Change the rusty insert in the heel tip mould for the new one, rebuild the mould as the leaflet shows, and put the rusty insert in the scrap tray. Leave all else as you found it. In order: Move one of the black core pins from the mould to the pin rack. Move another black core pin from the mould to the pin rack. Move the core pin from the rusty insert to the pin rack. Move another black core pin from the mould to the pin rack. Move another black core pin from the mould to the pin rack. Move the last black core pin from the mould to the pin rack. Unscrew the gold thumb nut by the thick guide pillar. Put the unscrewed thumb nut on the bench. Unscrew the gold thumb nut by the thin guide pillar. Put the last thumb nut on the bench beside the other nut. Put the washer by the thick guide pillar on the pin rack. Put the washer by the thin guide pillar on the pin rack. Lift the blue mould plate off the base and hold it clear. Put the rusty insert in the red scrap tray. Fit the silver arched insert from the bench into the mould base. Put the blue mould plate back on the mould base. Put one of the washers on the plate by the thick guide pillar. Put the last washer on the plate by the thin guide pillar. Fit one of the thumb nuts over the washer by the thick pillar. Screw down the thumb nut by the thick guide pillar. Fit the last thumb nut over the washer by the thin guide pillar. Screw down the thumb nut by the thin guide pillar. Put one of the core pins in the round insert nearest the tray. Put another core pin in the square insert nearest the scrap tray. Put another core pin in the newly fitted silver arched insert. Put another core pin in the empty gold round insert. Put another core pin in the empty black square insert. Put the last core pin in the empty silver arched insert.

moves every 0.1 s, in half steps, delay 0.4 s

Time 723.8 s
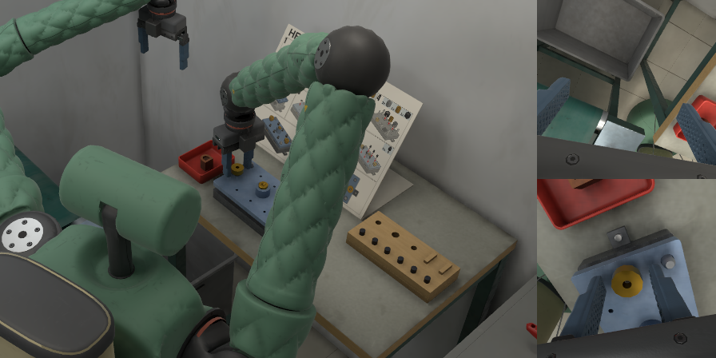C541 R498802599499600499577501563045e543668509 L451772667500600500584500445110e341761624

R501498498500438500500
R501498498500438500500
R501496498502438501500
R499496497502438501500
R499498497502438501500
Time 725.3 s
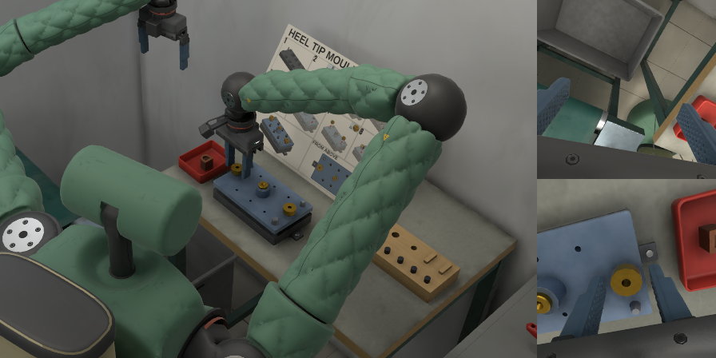C541 R499802599499600498425500566045e579693516 L451772667500600500584500445110e341761624

R499498497502438501500
R499496497502438501500
R501498498500438500500
R501498498500438500500
R501498498500436500500
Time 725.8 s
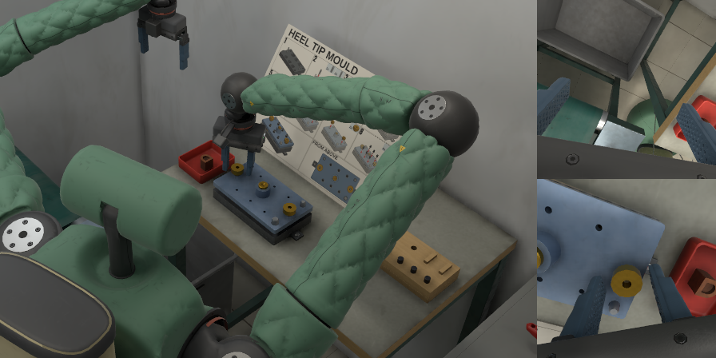C541 R499802599499600499401500513045e587703519 L451772667500600500584500445110e341761624

R501496498501438503500
R501498498502446501500
R500498496500468500500
hold
hold
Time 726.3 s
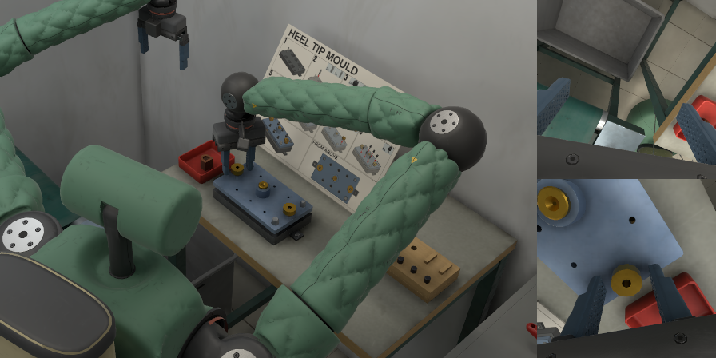C541 R499802600500600499410499457045e593713521 L451772667500600500584500445110e341761624

hold
hold
hold
hold
R501498498500500500496
hold
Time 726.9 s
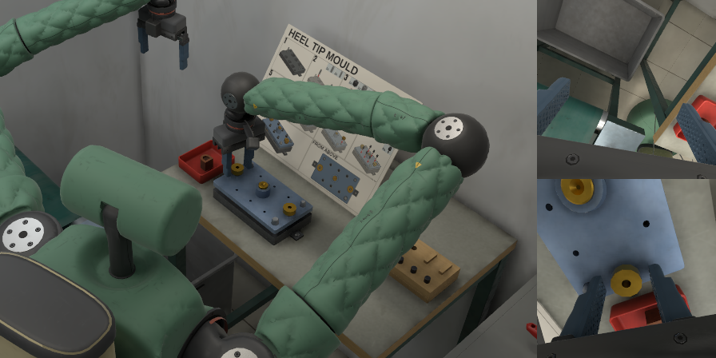C541 R499802599500600498417499444045e594715522 L451772667500600500584500445110e341761624

hold
R500496496500500500496
hold
R499496497502500501496
R501498498
R501498498500500500496
hold
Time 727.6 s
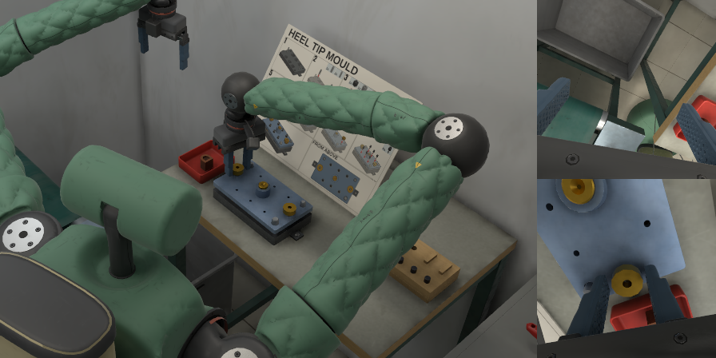C541 R499802599500600498417499444037e594715522 L451772667500600500584500445110e341761624

R501498498500500500496
hold
R501498498500500500496
hold
R501498498500500500505
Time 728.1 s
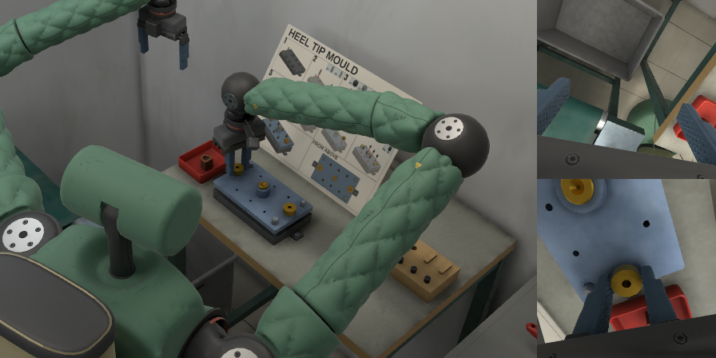C541 R499802599500600498417499444029e594715522 L451772667500600500584500445110e341761624

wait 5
R500498496
hold
hold
hold
hold
R501496498
hold
hold
hold
hold
R501496498500510500500
R501496498500540500500
R499496497500568500500
R499496497500580500500
R499496497501582498500
R499496497499582497500
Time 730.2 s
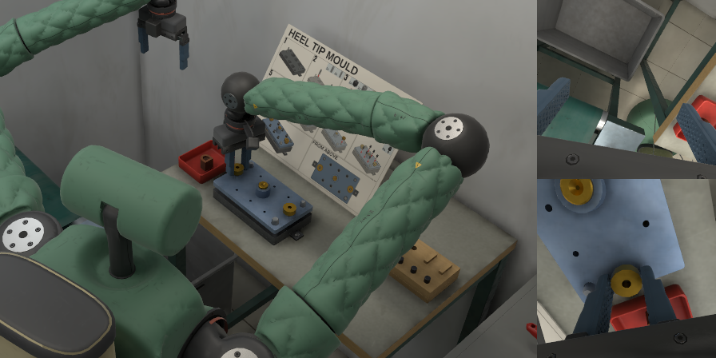C541 R499802599500600498414499449029e593714521 L451772667500600500584500445110e341761624

R500496496498582499500
R502496496500582500500
R502496496500580500500
R501496498498580499500
R499496497499582497500
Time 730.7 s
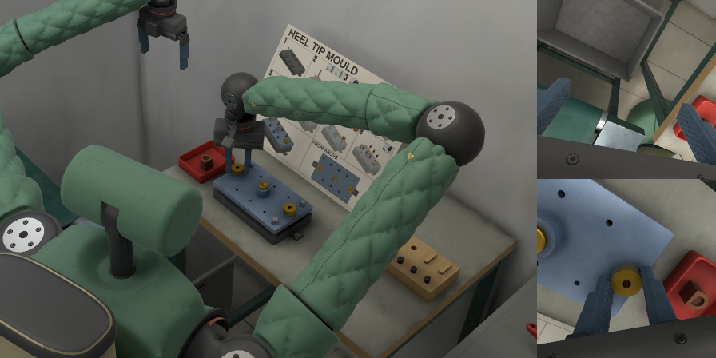C541 R499802599499600498401500512029e589706520 L451772667500600500584500445110e341761624

R499496497499580497500
R500496496499582497500
R500496496500580500500
R500496496500582500500
R502496496498580499500
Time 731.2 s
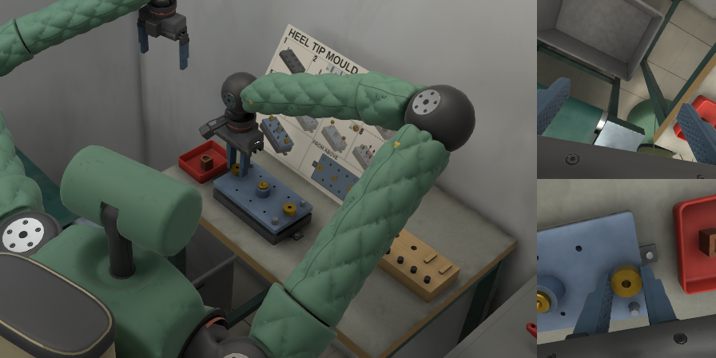C541 R499802599498600498436500576029e582696517 L451772667500600500584500445110e341761624

R501496498498580499500
R501496498498582499500
R501496498499574497500
R499496497499554497500
R499496497500538500500
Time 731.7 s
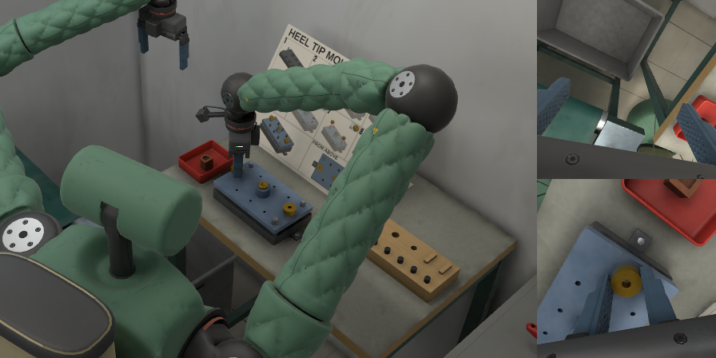C541 R499802599498600499512501599029e569683514 L451772667500600500584500445110e341761624

R500496496500532500500
R500496496500530500500
R500496496500528500500
R499496497500528500500
R499496497500530500500
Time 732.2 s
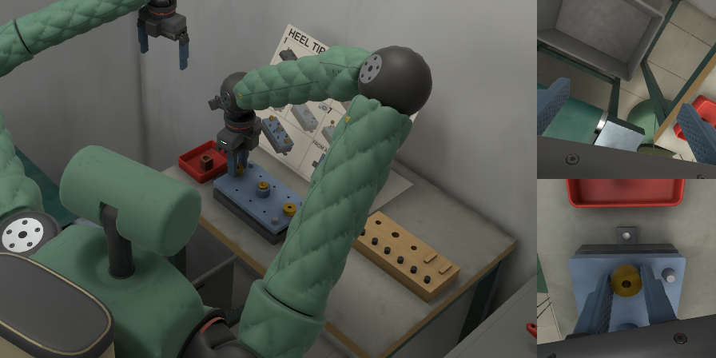C541 R498802599499600499562501579029e558675512 L451772667500600500584500445110e341761624

R499496497500528500500
hold
hold
R502496496500500500500
hold
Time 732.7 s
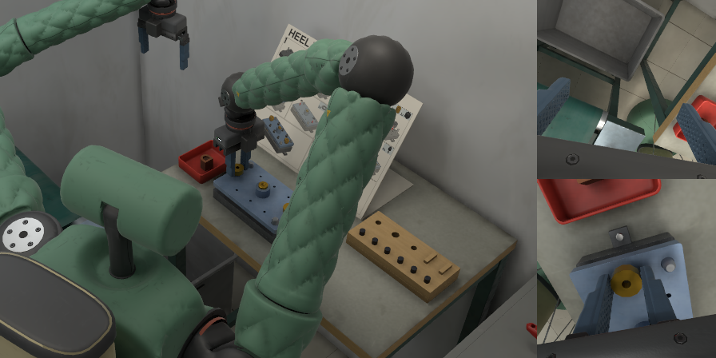C541 R498802599498600500581502559029e543668509 L451772667500600500584500445110e341761624

R500496496500500500516
hold
hold
R501498498
hold
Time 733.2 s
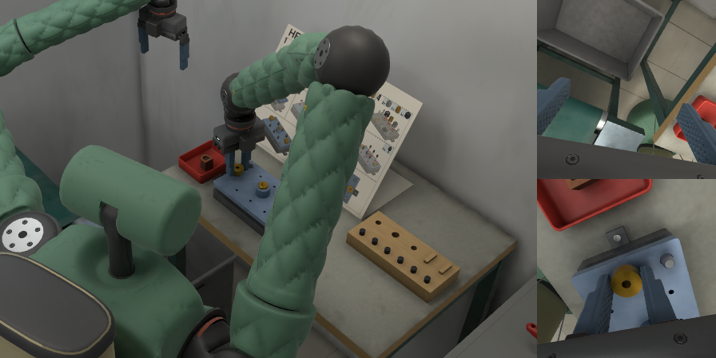C541 R498802599499600500583501556029e541667509 L451772667500600500584500445110e341761624

hold
hold
hold
hold
hold
hold
